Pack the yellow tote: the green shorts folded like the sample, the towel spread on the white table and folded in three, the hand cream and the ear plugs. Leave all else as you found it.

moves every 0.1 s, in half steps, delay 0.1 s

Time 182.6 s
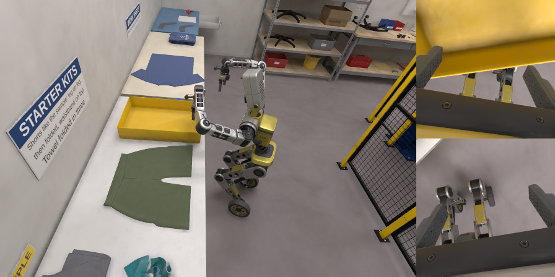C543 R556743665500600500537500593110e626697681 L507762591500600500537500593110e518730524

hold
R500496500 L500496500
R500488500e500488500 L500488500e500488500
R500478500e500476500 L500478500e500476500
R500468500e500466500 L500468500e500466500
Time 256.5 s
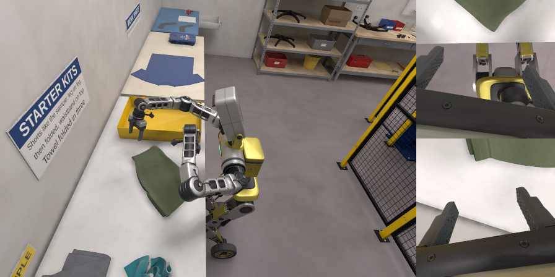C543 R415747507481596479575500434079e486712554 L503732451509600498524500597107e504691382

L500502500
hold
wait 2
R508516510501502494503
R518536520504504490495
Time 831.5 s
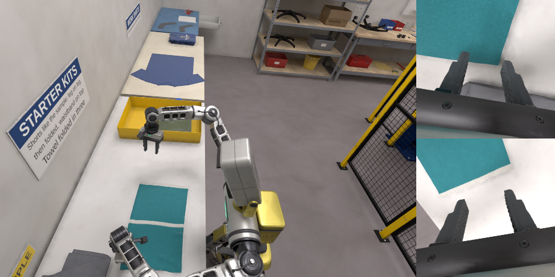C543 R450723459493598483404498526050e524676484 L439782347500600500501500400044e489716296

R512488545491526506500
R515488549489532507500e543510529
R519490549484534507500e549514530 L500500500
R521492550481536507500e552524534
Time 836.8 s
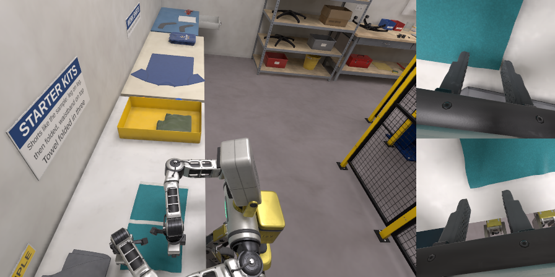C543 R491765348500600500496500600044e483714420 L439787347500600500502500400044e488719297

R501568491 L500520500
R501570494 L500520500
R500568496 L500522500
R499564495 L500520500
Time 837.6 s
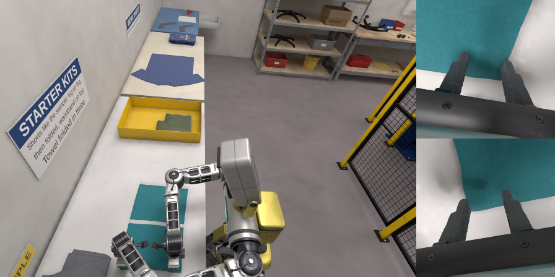C543 R491792346500600500495500600044e485728416 L438795347500600500503500400044e488723298

R500524500 L500506500
hold
R500500500 L500500500
hold
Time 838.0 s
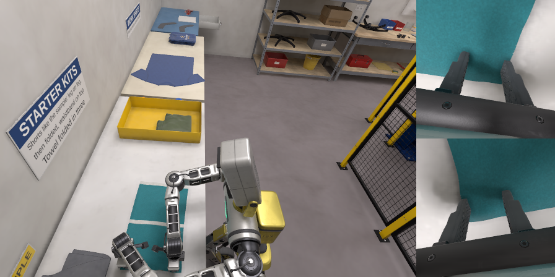C543 R491796345500600500495500600044e485730416 L438796347500600501503501400044e488723298

L500502500
R500502500 L500506500
R500504500 L500510500
R500506500 L500512500
R500504500 L500512500
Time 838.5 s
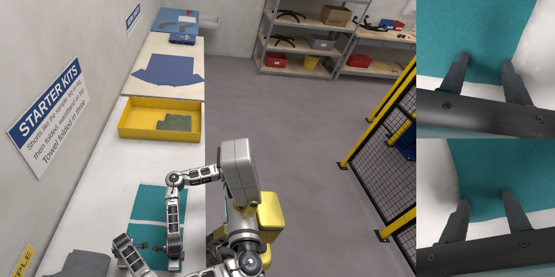C543 R491797345500600500496500600044e485730416 L438798347500600501503501400044e488724299

R500506500 L500512500
R500506500500500500494 L500514500500500500492
L500518500
R498502499500500500497
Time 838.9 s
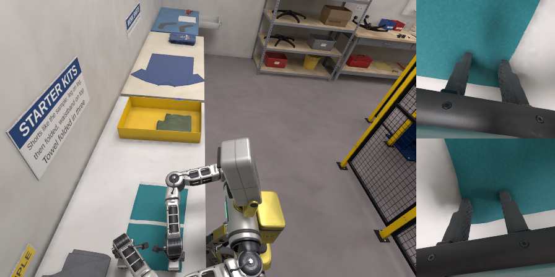C543 R492798345500600500496500600038e485730416 L438799347500600501503501400037e488725299

R498504499500500500490
R497506501500498500495 L503516499498500499494
R497508501500498500503
R499508502500500500494 L501514498500500500493
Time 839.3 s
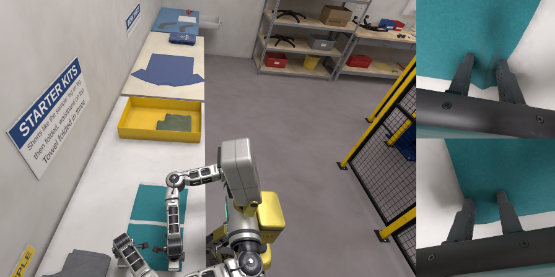C543 R491799345500600500495500600031e485731416 L438799348499600500503500400031e488725299

hold
hold
hold
R499508502500500500493 L502516497499500497493
hold
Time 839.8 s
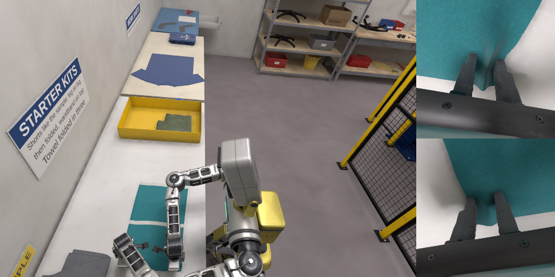C543 R491799345500600500495500600018e485731416 L438799348499600500503500400018e488725299

R499508502501500498493 L502514497499500497493
hold
R499506502503500499496 L502516497500500500495
hold
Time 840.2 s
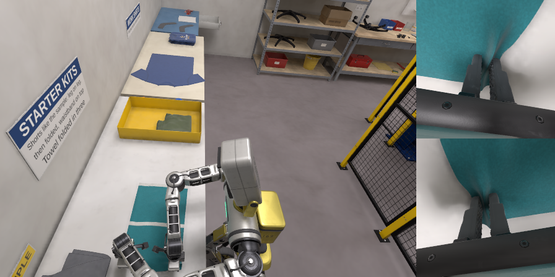C543 R491799345500600500495500600006e485731416 L438799348500600500503500400007e488725299

R498508499500500500500 L501514498
hold
hold
hold
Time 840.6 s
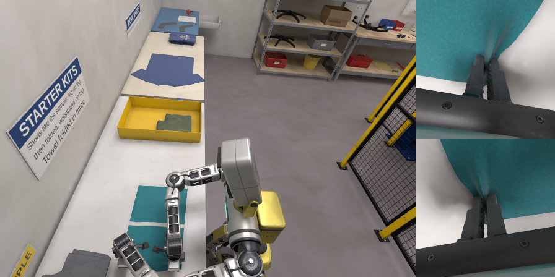C543 R491799345500600500495500600006e485731416 L438799348499600500503500400007e488725299

L503516499
hold
hold
hold
L501514498
hold
hold
hold
hold
L503516499
hold
hold
L501514498
hold
hold
hold
L503516499
hold
hold
hold
hold
hold
R499508502
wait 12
R499510502
hold
R499508502
hold
hold
hold
L501514498
hold
hold
hold
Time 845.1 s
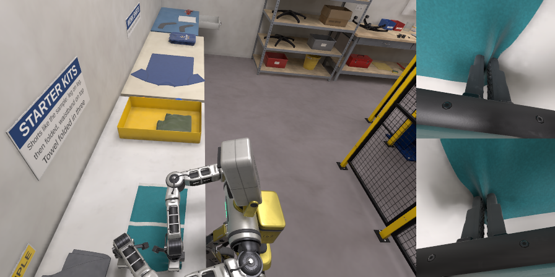C543 R491799345499600500495500600006e485731416 L438799348499600500503500400007e488725299

L503516499
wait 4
R499496506503500499500 L502500504502500497500
R499482513504500498500 L504486509
R498470515505500499500 L502474515504500498500
R500464516 L501464517
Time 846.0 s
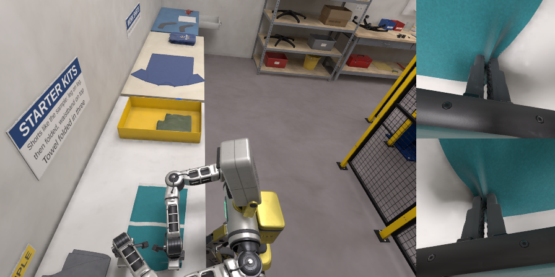C543 R491795347500600502495498600006e484729417 L438796349501600502503502400006e488724299

R501464517504500500500 L501464514504498500500
R499464521 L502464515505498499500
R500464519504500498500 L502462515
R498462522 L501462517503500499500
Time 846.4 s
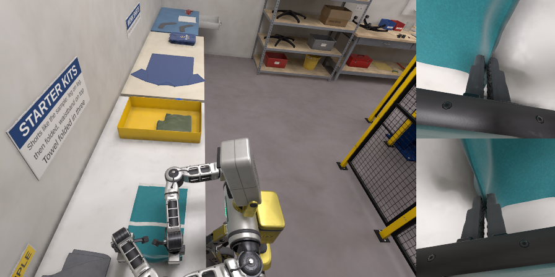C543 R491787351500600505495495600006e483725420 L439788353501600505504505400006e488721299

R500462523503498499500 L500462516503498499500
R500462526504498500500 L500460516
R500460526504496500500e498488511 L500460519503496499500e496474510
R501460529503494499500e497470524 L500460519503494499500
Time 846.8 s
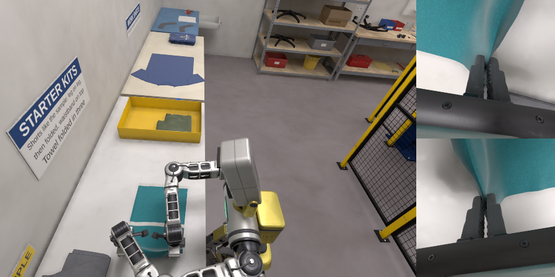C543 R491779357500600507493493600006e483721425 L439779356501600507506507400006e487717300

R502460532503494499500 L500458519503494499500
R502458532502492501500 L499458521502494501500
R502456532502492501500 L500458519500492500500
R500456535503492499500 L500456519502490501500
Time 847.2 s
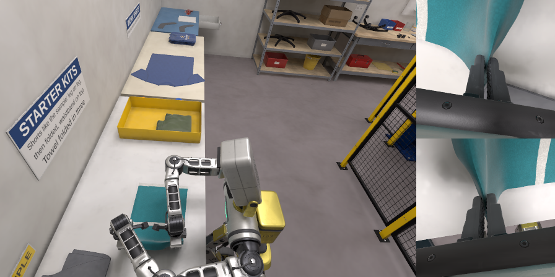C543 R491769364499600508488492599006e482714431 L439770360501600508511508401006e487712303

R499458537503490499500 L500456519503490499500
R499456537503488499500 L501456517503490499500
R498456538503488499500 L501456517503488499500
R497456540503488499500 L502456515502488501500
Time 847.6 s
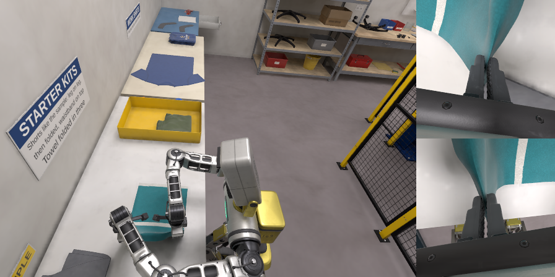C543 R491760372499600510480490597006e483709438 L439761364500600510519510402006e487708305

R496456542504488500500e511454535 L502456515502488501500
R496456542504488500500e515446537 L503456514504486500500
R494456544504486500500e515460540 L503456514504484500500
R493458545504484500500e519462542 L503458511503482502500
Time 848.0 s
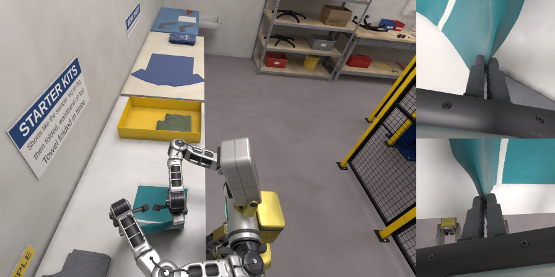C543 R490750381497599512470488595006e486700446 L439751367498599512528512405006e487704306

R492456547503482502500e523456542 L502456513502482501500
R491456549503480502500e525462543 L503456511504480500500
R489456549504480500500e528462543 L502456513504478500500
R487456548504480500500e532462540 L503458511503478502500
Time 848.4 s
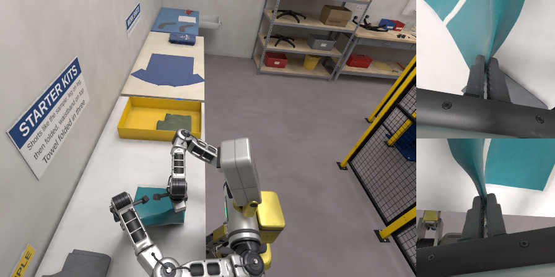C543 R487741391494599514457485589006e491692456 L440742370496599514542515411006e488699307

R487456548506480501500e536458541 L504454512503478502500
R488456551505478503500e537462539 L504454512505478503500
R487454548505478503500e541460537 L503454514505478503500
R485454547505478503500e538468533 L505454515505478503500
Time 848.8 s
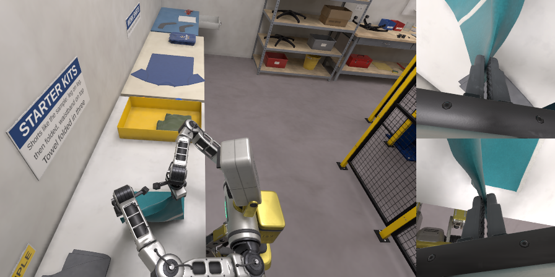C543 R484731402490598516444481581006e499683464 L441732373491598516556519419006e489694308

R485452547507478504500e542468531 L508452514505476503500
R484450549509476505500e542472531 L509452515507476504500e512468500
R483448551507474507500e545472530 L516450517507476507500
R483448551509474508500e551470531 L519448514508474510500
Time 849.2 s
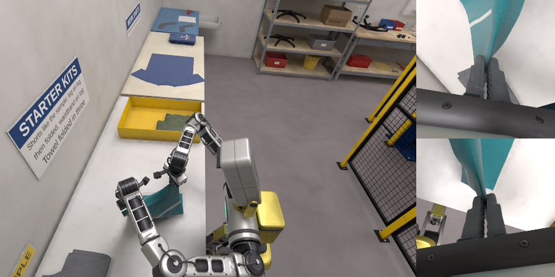C543 R481721412483597518432475569006e508677471 L443721376484597518568524431006e492687309

R483450551508474510500e552474527 L519448514510474511500
R480450549510474511500e548478525 L520450513510474511500
R476450546509474512500e542484523 L519450511508472510500
R475450541509474512500e531494522 L517450510507472511500
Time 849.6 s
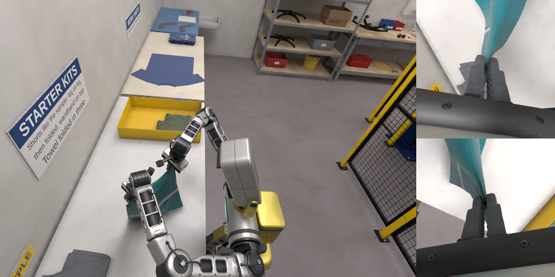C543 R476710422472594520422466552006e518673477 L447711379472594520578534448006e495681307

R470452533509474512500e520502517 L512452507508474514500
R464452527508474514500e513504513 L505454503508476514500
R460452520507472516500e508504510 L498452499508474514500
R456452515507472516500e506502506 L496450500505472515500
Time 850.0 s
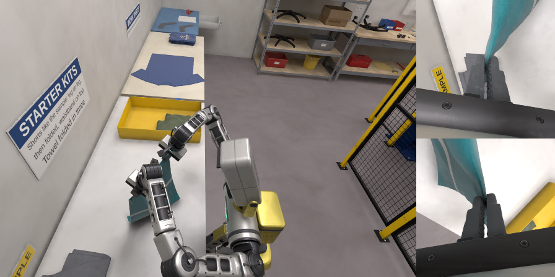C543 R469699428459589517417455534006e521673481 L448700380459589519583545466006e499674307

R451450512506472518500 L492448498504472516500
R446448507506470520500 L489448495506470518500
R444450503506470520500 L488450493506470520500
R444454503505474519500 L488456493505474519500
